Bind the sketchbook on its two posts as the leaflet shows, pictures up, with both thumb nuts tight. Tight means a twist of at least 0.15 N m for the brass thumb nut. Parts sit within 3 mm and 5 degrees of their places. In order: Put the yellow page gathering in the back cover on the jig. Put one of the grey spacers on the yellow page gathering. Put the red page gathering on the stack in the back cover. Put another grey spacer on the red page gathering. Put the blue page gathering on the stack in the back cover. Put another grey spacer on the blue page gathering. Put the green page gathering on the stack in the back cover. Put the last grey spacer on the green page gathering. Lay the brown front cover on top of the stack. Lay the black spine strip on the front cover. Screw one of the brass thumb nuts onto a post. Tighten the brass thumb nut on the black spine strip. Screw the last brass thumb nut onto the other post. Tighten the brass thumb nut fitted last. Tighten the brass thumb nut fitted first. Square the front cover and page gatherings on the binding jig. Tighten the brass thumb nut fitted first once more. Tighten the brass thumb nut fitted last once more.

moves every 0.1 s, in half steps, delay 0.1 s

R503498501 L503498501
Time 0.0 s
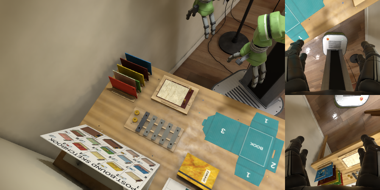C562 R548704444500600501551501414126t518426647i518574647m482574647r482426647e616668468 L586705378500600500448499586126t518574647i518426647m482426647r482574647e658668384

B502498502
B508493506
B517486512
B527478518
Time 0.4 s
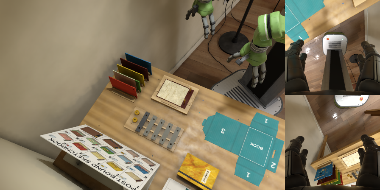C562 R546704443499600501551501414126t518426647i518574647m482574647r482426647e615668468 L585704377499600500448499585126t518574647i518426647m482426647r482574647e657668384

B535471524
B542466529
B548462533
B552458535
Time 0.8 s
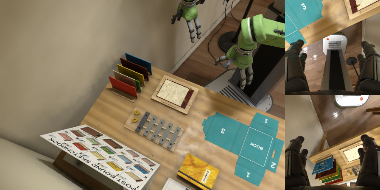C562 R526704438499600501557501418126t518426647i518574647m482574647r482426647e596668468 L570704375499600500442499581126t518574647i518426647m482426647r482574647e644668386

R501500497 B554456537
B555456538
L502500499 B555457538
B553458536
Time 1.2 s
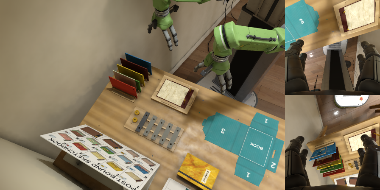C562 R499704427500600500566501425126t518426647i518574647m482574647r482426647e566668464 L549704369500600500433500575126t518574647i518426647m482426647r482574647e622668388

B548461534
B543465530
B537470526
B529476520
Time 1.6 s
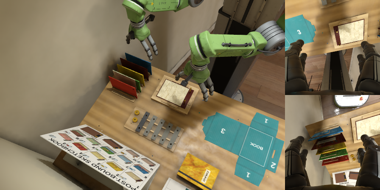C562 R475705414500600501572500431126t518426647i518574647m482574647r482426647e538668458 L530705361500600500427500568126t518574647i518426647m482426647r482574647e601668387

B520483514
B511491507
hold
hold
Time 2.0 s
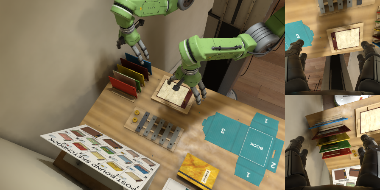C562 R467705409500600501575501434126t518426647i518574647m482574647r482426647e526668454 L524705358500600500424500566126t518574647i518426647m482426647r482574647e592668387

hold
hold
hold
hold
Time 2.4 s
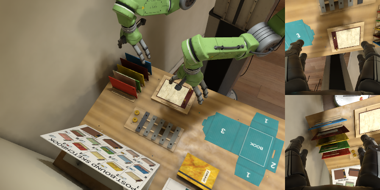C562 R468704409499600500575501434126t518426647i518574647m482574647r482426647e526668454 L525704358499600500425499566126t518574647i518426647m482426647r482574647e592668386

hold
hold
hold
hold
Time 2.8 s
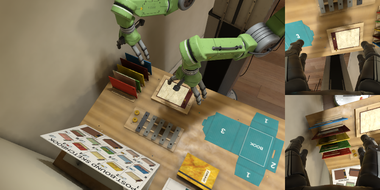C562 R467704409500600501575501434126t518426647i518574647m482574647r482426647e525668454 L524705358500600500425500566126t518574647i518426647m482426647r482574647e591668386

R503500501 L503500501
R500510500e499510498 L500510500e499510498
R500526500e500526500 L500526500e500526500
R503538501e500540500 L503540501e500540500
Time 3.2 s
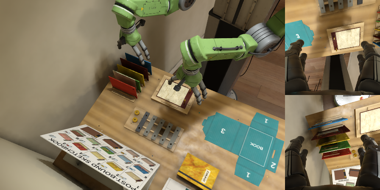C562 R468706409499600501575501434126t518426647i518574647m482574647r482426647e525669454 L525706358499600500425499566126t518574647i518426647m482426647r482574647e591668386

R503540501e500542500 L503540501e500542500
R503530501e500532500 L503528501e500532500
L503512501
hold
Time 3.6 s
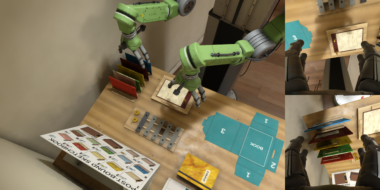C562 R468713409499600501575501434126t518426647i518574647m482574647r482426647e525676454 L525713358499600500425499566126t518574647i518426647m482426647r482574647e591676386

hold
hold
hold
R500500500500504500500t500506500i500494500m500494500r500506500
R498500501500510500500t500512500i500489500m500489500r500511500
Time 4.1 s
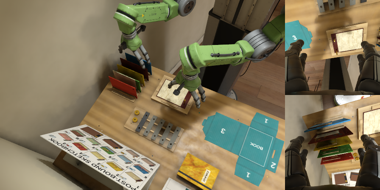C562 R468713409499600501575501433126t518426647i518573647m482573647r482427647e525677454 L525713358499600500425499566126t518574647i518426647m482426647r482574647e591677386

R496502500500518500500t500511500i500489500m500489500r500511500e497496497
R491502499500526500500t500509499i500490499m500490499r500510499
R490504498500532500500t500506500i500489500m500489500r500511500e493496494 Le500502500
R488504496500534500500t500505500i500489500m500489500r500511500
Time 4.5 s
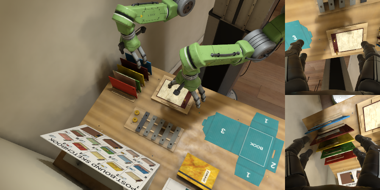C562 R466714409500600501564501423102t518441647i518559647m482559647r482441647e524676453 L525713358499600500425499566126t518574647i518426647m482426647r482574647e591676386

R490504496498532501500t500505500i500488500m500488500r500512500
R490504498499532503500t500507500i500489500m500489500r500511500
R491504499501532502500t500508500i500489500m500489500r500511500
R489502500500534500500t500508500i500488500m500488500r500512500
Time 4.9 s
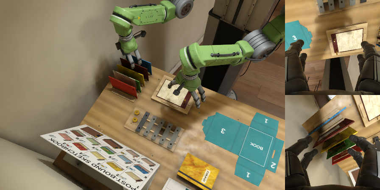C562 R463715408499600501545501410081t518448647i518545647m482545647r482455647e523678452 L524713358499600500425499566126t518574647i518426647m482426647r482574647e591677386

R489504500500534500500t500509500i500488500m500488500r500512500
R489504500500532500500t500509500i500488500m500488500r500512500
R488506498500532500500t500509500i500488500m500488500r500512500
R488506498500532500500t500511500i500487500m500487500r500513500
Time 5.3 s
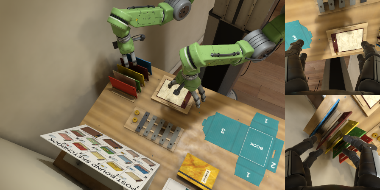C562 R460716408500600501523501403055t518460647i518531647m482531647r482469647e520679450 L525713358499600500425499566126t518574647i518426647m482426647r482574647e591677386

R488506498499534503500t500512500i500489500m500489500r500511500
R488504498499534503500t500512500i500494500m500494500r500506500
R491504499500532500500t500512500i500496500m500496500r500504500
R488504498500532500500t500504499i500493498m500493498r500507498
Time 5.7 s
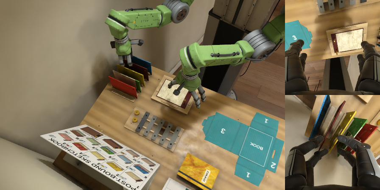C562 R457717407499600501499501400029t518474647i518519647m482519647r482481647e518682449 L525713358499600500425499566126t518574647i518426647m482426647r482574647e591677386

R488506498500532500500t500513495i500478491m500478491r500522491
R488504496500532500500t500504500i500501500m500501500r500499500
R488504498500534500500t500506499i500495498m500495498r500505498
R488506498498534501500t500498502i500511504m500510503r500490503
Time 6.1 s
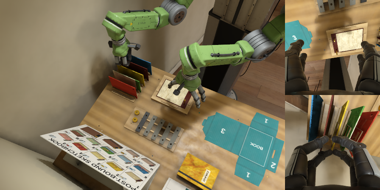C562 R455719407500600501476501403009t518484645i518509644m482510644r482490644e516683447 L525713358499600500425499566126t518574647i518426647m482426647r482574647e591677386

R489506500500532500500m500507502r500493502
R489502500500528500500
R491500499501522502500t500499501
R497500499499514503500
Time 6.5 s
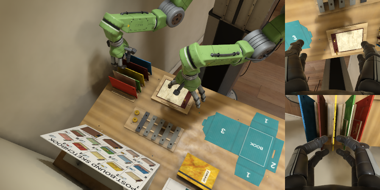C562 R452720407501600501455501411018t518483646i518516646m482517646r482483646e513685446 L525713358499600500425499566126t518574647i518426647m482426647r482574647e591677386

R500500500500508500500
hold
R503498501500500500500
hold
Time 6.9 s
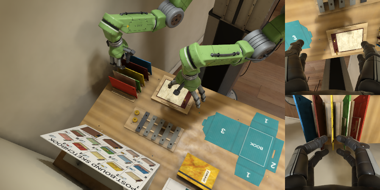C562 R451720407501600501451501413019t518482647i518517646m482517646r482483646e512685446 L525713358499600500425499566126t518574647i518426647m482426647r482574647e591677386

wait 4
R503498501
hold
hold
R503502501t500502500i500499500m500499500r500501500
R503506501t500506498i500492498m500493498r500507498
R502514499t500502500i500498500m500499500r500501500e503504501
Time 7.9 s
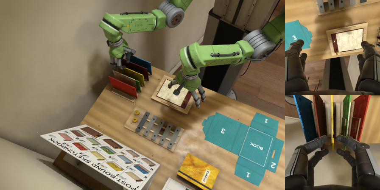C562 R452720407500600501451501413018t518483647i518517646m482517646r482483646e513685446 L525713358499600500425499566126t518574647i518426647m482426647r482574647e591677386

R501522497t500504499i500495499m500495499r500505499
R501528497t500499501i500502501m500501501r500499501
R499530498m500501501r500499501e503512503
R499528498
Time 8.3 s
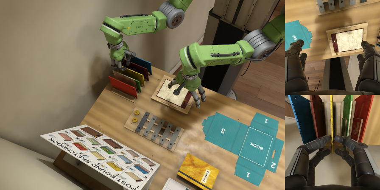C562 R452724406500600501451501413009t518487646i518512646m482513645r482487645e513687446 L525713358499600500425499566126t518574647i518426647m482426647r482574647e591677386

R499526498t500499500
R502518499
R503510501
R503504501
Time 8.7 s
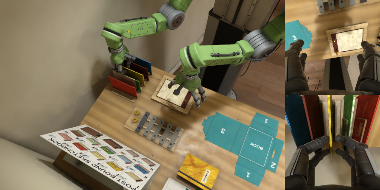C562 R451730406501600501451501413013t518485647i518514646m482514646r482486646e514689446 L525713358499600500425499566126t518574647i518426647m482426647r482574647e591677386

hold
hold
hold
hold
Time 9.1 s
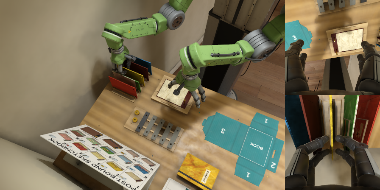C562 R451731406500600501451501413013t518485647i518514646m482514646r482486646e514689447 L525713358499600500425499566126t518574647i518426647m482426647r482574647e591677386

hold
Rt500505500i500495500m500495500r500505500
hold
Rt500505500i500495500m500495500r500505500
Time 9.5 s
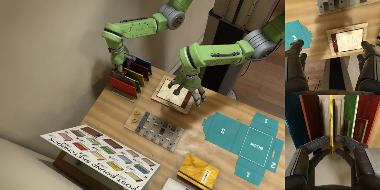C562 R451731406500600501451501413011t518486647i518514647m482514647r482486647e514689447 L525713358499600500425499566126t518574647i518426647m482426647r482574647e591677386

Rt500505500i500495500m500495500r500505500
Rt500504498i500494497m500494497r500506497
Rt500517491i500475486m500475486r500524486
Rt500528482i500461472m500461472r500538473
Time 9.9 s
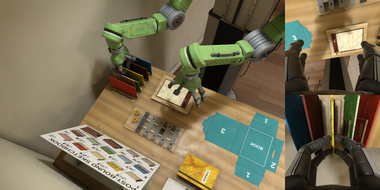C562 R451730406500600501451501413003t518491647i518510647m482510647r482491647e514689447 L525713358499600500425499566126t518574647i518426647m482426647r482574647e591677386

Rt500528480i500458467m500458467r500539470
Rt500527481i500458466r500540469
Rt500527481i500458465m500458465r500541468
Rm500458466
hold
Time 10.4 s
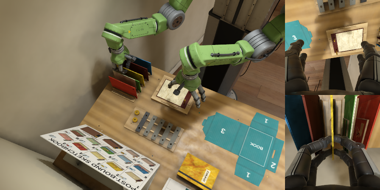C562 R451730406500600502451502413000t518495644i518507646m482507646r482493645e514689446 L525713358499600500425499566126t518574647i518426647m482426647r482574647e591677386

hold
R502494499
R502488499
R500478500
R500470500
R500464500
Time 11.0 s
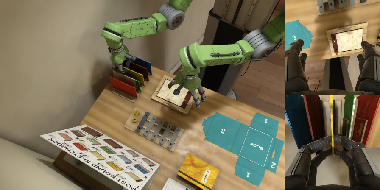C562 R451729406501600502451502413000t518495644i518507646m482507646r482493645e513689446 L524713358500600500425499566126t518574647i518426647m482426647r482574647e591677386

R502460499
R503446501
R505434502i500460468m500461468
R505424502
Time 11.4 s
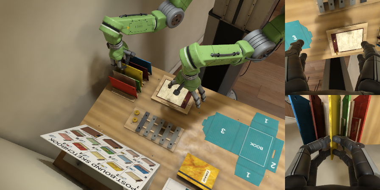C562 R451721406500600501451501413000t518493645i518506644m482506644r482493645e513685446 L525713358500600500425499566126t518574647i518426647m482426647r482574647e591677386

R505424502
R504426500
R502432499
R500448500
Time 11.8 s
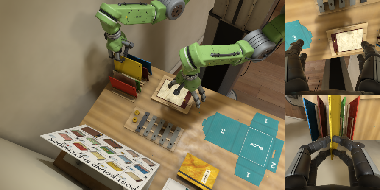C562 R452706406500600501451501413000t518493645i518506644m482506644r482493645e513671446 L525713358500600500425499566126t518574647i518426647m482426647r482574647e591677386

R501466502
R501482502
hold
R503498501
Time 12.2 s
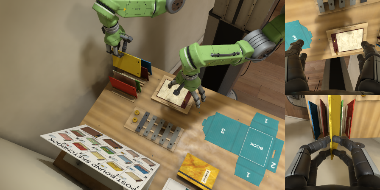C562 R452698406500600501451501413000t518493645i518506644m482506644r482493645e512664446 L525713358500600500425499566126t518574647i518426647m482426647r482574647e591677386

hold
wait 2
R504498498500502500500 L501500502500498504500
R504500494i500460469m500461469r500541466 L499500503499494509500
R506500489502502499500 L494498502500490515500e515520505
